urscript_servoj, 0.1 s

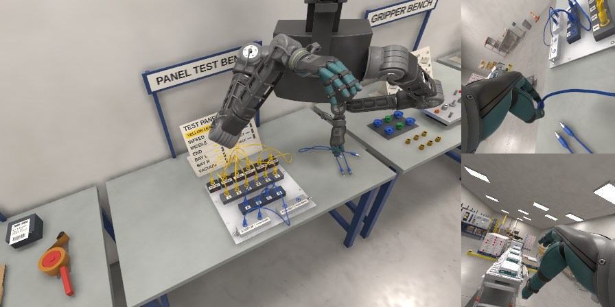R joints 59 12 -35 133 28 -82 47, 439 58 738, 47 60 -65, 63 28 72, 96, tips 15 -12 123, 21 106 124, 4 106 125, -13 107 122. L joints -37 48 -80 128 -70 -88 77, 0 158 152, 6 31 -95, -98 19 0, 2, tips 14 -35 124, 19 -59 126, 7 -45 63, -10 -43 56. Torso joints 565. Base. Camera 1067 -33 1109, -70 -24 -68, -25 97 -9
servoj([1.0329, 0.2060, -0.6036, 2.3235, 0.4802, -1.4294, 0.8226]) # right
rq_move(0) # right
set_thumb([0.015, -0.012, 0.123]) # right
set_index([0.021, 0.106, 0.124]) # right
set_middle([0.004, 0.106, 0.125]) # right
set_ring([-0.013, 0.107, 0.122]) # right
servoj([-0.6468, 0.8341, -1.3917, 2.2341, -1.2145, -1.5331, 1.3481]) # left
rq_move(250) # left
set_thumb([0.014, -0.035, 0.124]) # left
set_index([0.019, -0.059, 0.126]) # left
set_middle([0.007, -0.045, 0.063]) # left
set_ring([-0.010, -0.043, 0.056]) # left
set_torso([0.565])
set_base([0.000, 0.000, 0.0000])

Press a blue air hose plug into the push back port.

servoj([1.0319, 0.2067, -0.6036, 2.3246, 0.4808, -1.4297, 0.8226]) # right
servoj([-0.5839, 0.8579, -1.3586, 2.3019, -1.0967, -1.4328, 1.4205]) # left
rq_move(255) # left
set_thumb([0.018, -0.046, 0.121]) # left
set_index([0.018, -0.046, 0.121]) # left
set_middle([0.007, -0.045, 0.064]) # left
set_base([0.000, 0.000, 0.0001])
